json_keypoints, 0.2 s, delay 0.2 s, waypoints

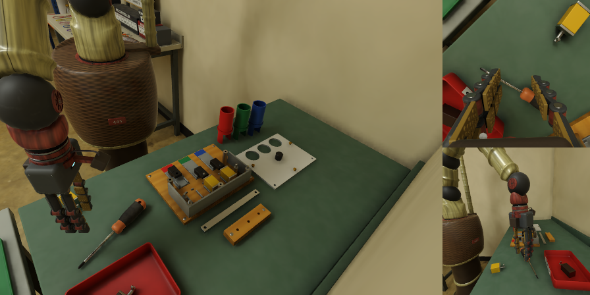R 639 -110 98, 1 0 -100, -94 34 -1, 45. Base. Camera 1033 8 581, -68 36 -64, 40 91 9
{"arm": {"points": [638.0, -109.4, 218.2, 669.4, -120.9, 98.4, 608.1, -98.7, 98.0]}, "base": [0.0, 0.0, 0.000]}

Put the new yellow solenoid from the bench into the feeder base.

{"arm": {"points": [552.5, -139.2, 209.2, 573.3, -164.4, 89.2, 530.5, -115.1, 89.2]}, "base": [0.5, -0.3, 0.000]}
